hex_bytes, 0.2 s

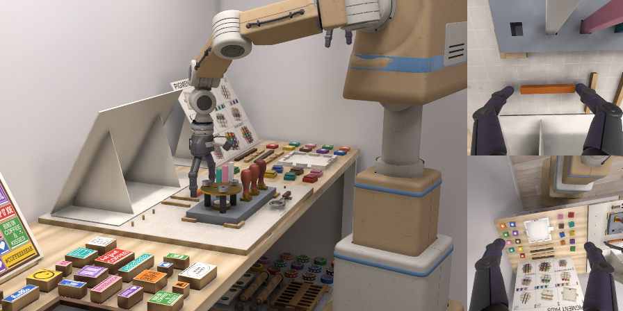R 317 139 2069, 0 100 0, -56 0 -83, 126, tips 0 -74 146, 0 74 147. L -80 510 1759, 0 100 0, -36 0 -93, 101, tips 0 58 146, 0 -60 147. Base. Camera 540, 0 23 97, 100 -1 0

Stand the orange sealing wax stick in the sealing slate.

8008008008008008000008008008008008008007FC7FB7F18008008003A8800800800800835801800800800
